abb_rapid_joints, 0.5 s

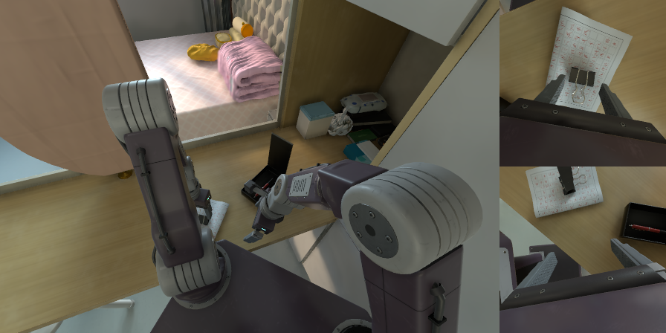R joints -50 27 121 37 21 98, 270 145 122, 1 33 -94, 99 13 5, 110. L joints 42 28 142 0 9 -28, 238 351 56, 0 0 -100, -24 97 0, 70. Torso joints 618. Camera 9 35 763, 56 27 -78, 43 -90 0
T_ROB_R: MoveAbsJ [-49.7,26.8,121.2,36.7,20.5,98.3], vmax, fine, tool0;
T_ROB_R: g_MoveTo 109.9;
T_ROB_L: MoveAbsJ [42.4,28.2,142.2,0.0,9.3,-28.4], vmax, fine, tool0;
T_ROB_L: g_MoveTo 70.4;
Set_torso [617.8];

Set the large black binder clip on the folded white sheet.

T_ROB_R: MoveAbsJ [-49.7,26.8,121.3,36.8,20.5,98.3], vmax, fine, tool0;
T_ROB_L: MoveAbsJ [57.0,19.9,128.7,0.0,31.3,-43.0], vmax, fine, tool0;
